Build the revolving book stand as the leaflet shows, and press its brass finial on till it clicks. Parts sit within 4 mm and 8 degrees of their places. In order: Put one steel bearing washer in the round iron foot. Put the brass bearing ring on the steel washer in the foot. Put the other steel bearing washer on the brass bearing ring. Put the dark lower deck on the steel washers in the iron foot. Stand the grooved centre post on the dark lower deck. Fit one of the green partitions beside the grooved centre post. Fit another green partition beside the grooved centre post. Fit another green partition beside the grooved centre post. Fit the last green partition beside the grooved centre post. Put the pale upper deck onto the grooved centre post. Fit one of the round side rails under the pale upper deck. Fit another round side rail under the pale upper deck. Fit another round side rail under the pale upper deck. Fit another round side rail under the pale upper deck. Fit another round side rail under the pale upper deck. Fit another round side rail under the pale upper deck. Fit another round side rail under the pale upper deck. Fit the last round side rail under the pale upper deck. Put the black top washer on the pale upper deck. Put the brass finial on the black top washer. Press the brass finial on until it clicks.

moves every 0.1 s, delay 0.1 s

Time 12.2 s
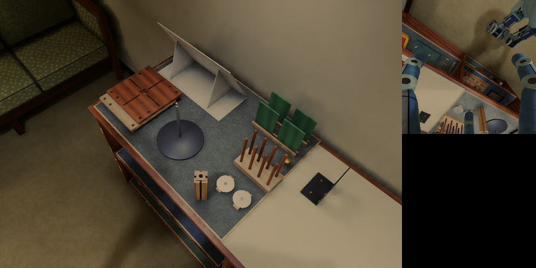C557 R498695250500600500426500567142t500418647i571541647m429541647e415606251

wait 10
R500497500
R501489501e500490500
R501480501e500480499
R502475502e500474499
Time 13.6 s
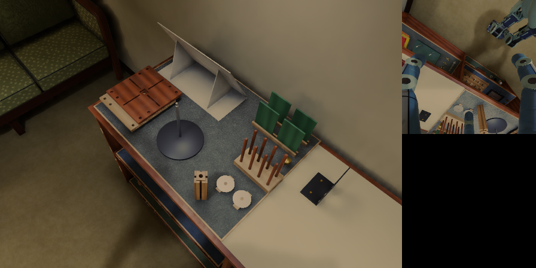C557 R498691250500600500426500567142t500418647i571541647m429541647e415605251

R502476501500500500500e500475499
R500478500e500475498
R499483499e501476498
R499489499e503477498
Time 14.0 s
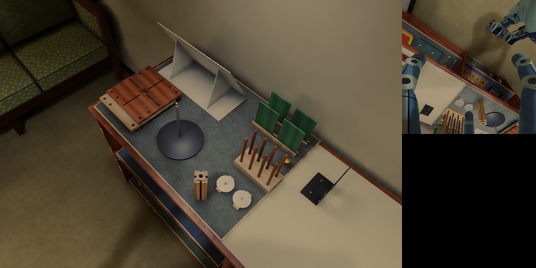C557 R498680251501600501426500567142t500418647i571541647m429541647e415591250

R499497499
hold
R498502498
R497497497500500500500
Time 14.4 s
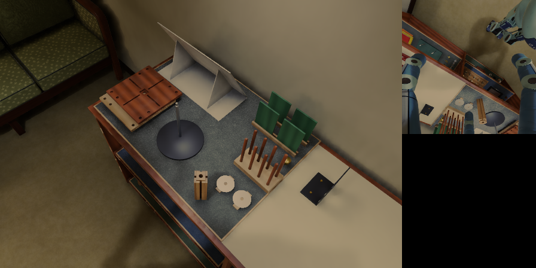C557 R499680251500600500426500567142t500418647i571541647m429541647e416588249

hold
Rt500501499i498499499m502499499
Rt500509503i493496502m507496502
Rt500527507i493496502m507496502
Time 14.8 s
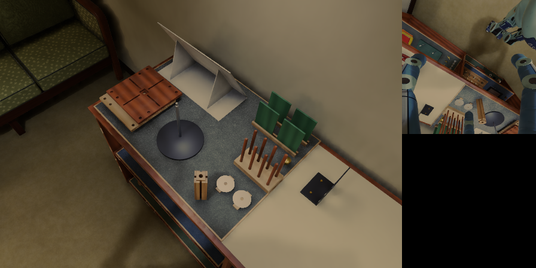C557 R498679250500600500426500567142t500419646i569540647m431540647e415588249

Rt500527507i491495502m509495502
Rt500529504
Rt500533498i494497500m506497500
Rt500534494i495497500m505497500
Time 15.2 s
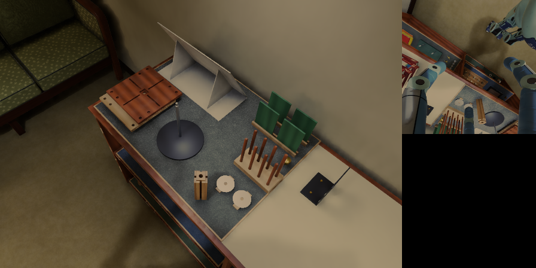C557 R498679250500600500426500567103t500459654i559534649m441534649e415588249

Rt500533490i495497500m505497500
Rt500531485i495497499m505497499
Rt500528482i495497499m505497499
Rt500525479i495497499m505497499
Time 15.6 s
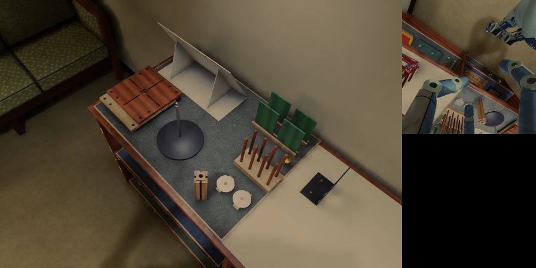C557 R498679250500600500426500567065t500501637i552530648m448530648e415588249

Rt500521478i495497499m505497499
Rt500517481
Rt500513484 B501500500
Rt500507486 B507503499
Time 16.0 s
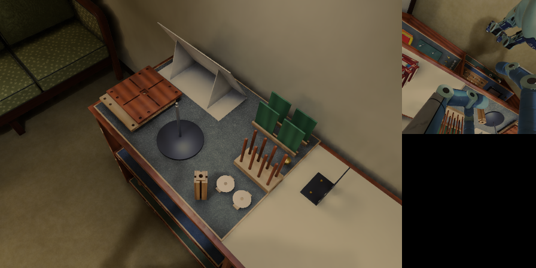C557 R498679250500600500426500567074t500524615i548528647m452528647e415588249

Rt500503493 B517507497
Rt500500496 B528512494
Rt500499497 B539516492
Rt500499497 B548520491
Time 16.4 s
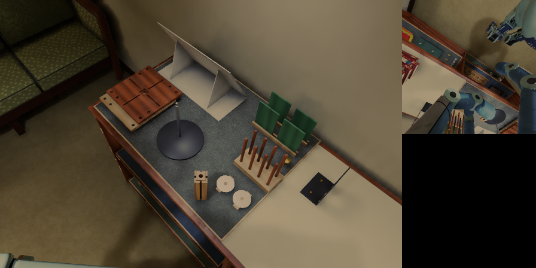C557 R502679259500600501427500568076t500528604i548528647m452528647e419588261

Rt500500496 B554523490
Rt500500496 B557524489
B560525488
Rt500500499 B559524488
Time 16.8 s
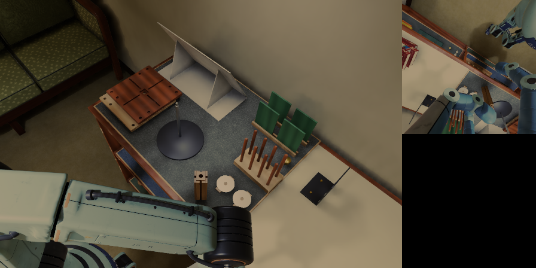C557 R510679279500600500429500570076t500528599i548528647m452528647e426588279

B557523489
Rt500500501 B552521490
B544519491
Rt500500502 B536515493
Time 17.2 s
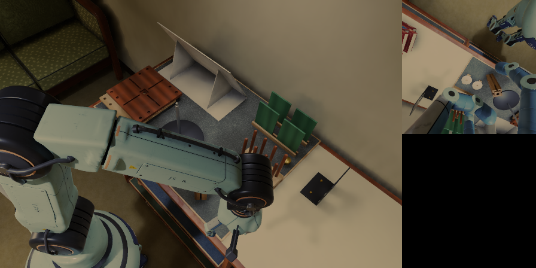C557 R520679300500600500431500572076t500528599i548528647m452528647e436588303

B526511495
Rt500501502 B515506497
hold
hold
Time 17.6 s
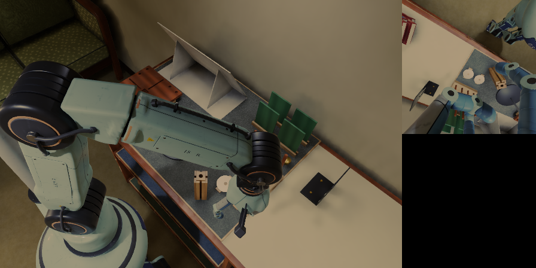C557 R524679309500600500432500573077t500528602i548528647m452528647e441588315

B497499501
B492496502
B492496501
hold
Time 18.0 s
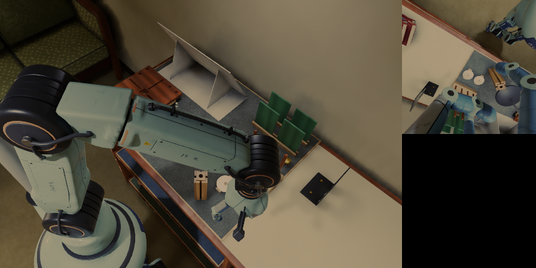C557 R523679307500600500432500573077t500529602i548528647m452528647e441588313

hold
hold
hold
hold
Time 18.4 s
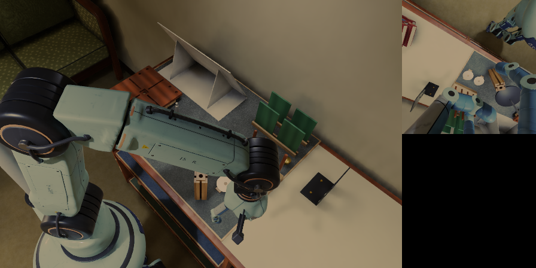C557 R523679306500600500432500573077t500529602i548528647m452528647e440588312

hold
hold
hold
hold
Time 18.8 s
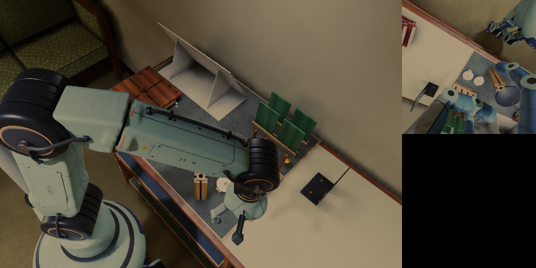C557 R523679306500600500432500573077t500529602i548528647m452528647e440588312

hold
hold
hold
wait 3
B498499500
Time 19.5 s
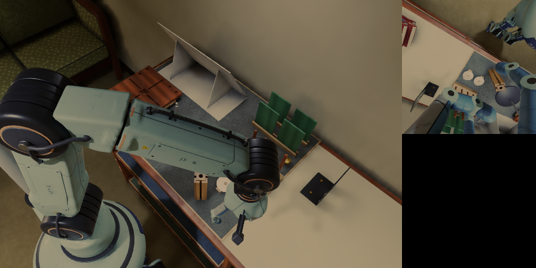C557 R523679306500600500432500573077t500529602i548528647m452528647e440588312

B496498501
B495498501
B496498501
R500503502500501500500 B501500500
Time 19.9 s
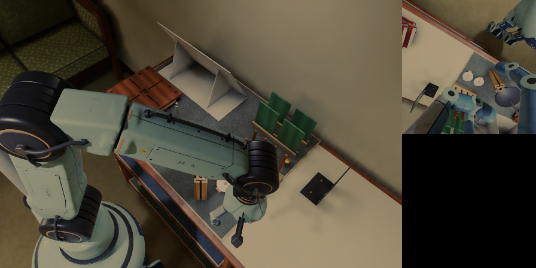C557 R522679304500600500432500573077t500529602i548528647m452528647e439588310

R501516508502504501500
R502531516504507501500
R501542519507511502500
R499548520509515502500
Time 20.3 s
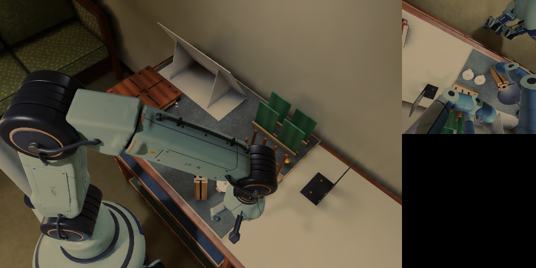C557 R522691310498600506440494579077t500529602i548527647m452528647e445590311

R499550522510517502500
R500550524511518503500
R502550524512519503500
R505550523513520503500
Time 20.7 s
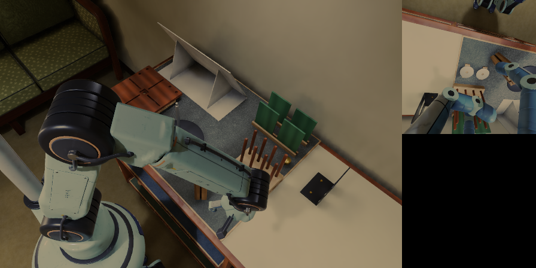C557 R522713321497598522463478590077t500529602i548527647m452527647e458594311

R508550522513521503500
R511550523512520502500
R515548523512519502500
R516548523511519502500
